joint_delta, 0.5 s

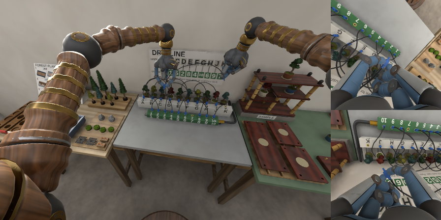R joints 30 107 -100 54 115 -82 -26, 913 -244 297, 13 16 -98, 64 74 20, 0, tips 0 33 125, 15 2 175, 0 -27 67, -14 2 175. L joints 19 109 -106 60 119 -94 30, 811 128 264, -17 1 -99, -98 12 17, 0, tips 0 -33 125, 15 1 177, 0 27 67, -13 0 175. Torso joints 230. Base. Camera 123 12 699, 72 12 -69, 16 -99 0

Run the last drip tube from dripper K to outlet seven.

R706440545709485707524500t500501496i494500498m501535459r505500497 L462526469690390714766501t500499496i491500495m501465459r509500495 T499 B500500500
